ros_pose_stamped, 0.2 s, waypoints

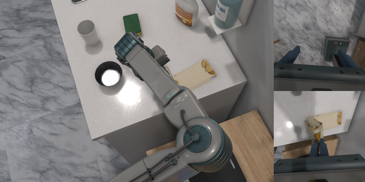R 430 -653 1051, -15 -42 -90, 13 -91 40, 5. L 451 378 1106, 0 0 -100, 0 -100 0, 110. Camera 22 -526 1947, 40 -2 -92, -33 -94 -12
right_pose: {position: {x: 0.4295, y: -0.6533, z: 1.0506}, orientation: {x: 0.973, y: 0.045, z: -0.089, w: 0.210}}
right_gripper: {position: 0.0046}
left_pose: {position: {x: 0.4506, y: 0.3779, z: 1.1065}, orientation: {x: 1.000, y: 0.000, z: -0.001, w: 0.000}}
left_gripper: {position: 0.1100}

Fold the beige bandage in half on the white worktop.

right_pose: {position: {x: 0.4369, y: -0.7053, z: 1.0352}, orientation: {x: 0.961, y: 0.039, z: -0.085, w: 0.260}}
right_gripper: {position: 0.0000}
left_pose: {position: {x: 0.4505, y: 0.3772, z: 1.1068}, orientation: {x: 1.000, y: -0.001, z: 0.000, w: 0.000}}
